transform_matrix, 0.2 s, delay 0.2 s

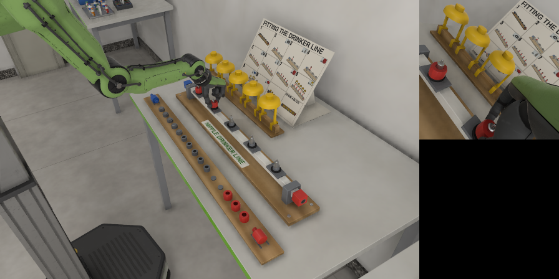R 589 -92 101, 0 -1 -100, 99 16 0, 13, tips 15 28 124, 15 65 125, 7 45 63, -10 43 56. Base. Camera -48 -939 786, 45 63 -63, 78 -62 -7
matrix: -0.162 0.987 -0.002 0.589 0.987 0.162 -0.009 -0.092 -0.009 -0.003 -1.000 0.101; gripper: 0.013; thumb: 0.015 0.028 0.124; index: 0.015 0.065 0.125; middle: 0.007 0.045 0.063; ring: -0.010 0.043 0.056
base: 0.000 0.000 0.000

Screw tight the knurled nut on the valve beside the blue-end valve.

matrix: 0.054 0.999 0.006 0.589 0.989 -0.054 0.138 -0.093 0.138 -0.002 -0.990 0.101; gripper: 0.000; thumb: 0.017 0.033 0.123; index: 0.015 0.060 0.124; middle: 0.007 0.044 0.065; ring: -0.010 0.042 0.058
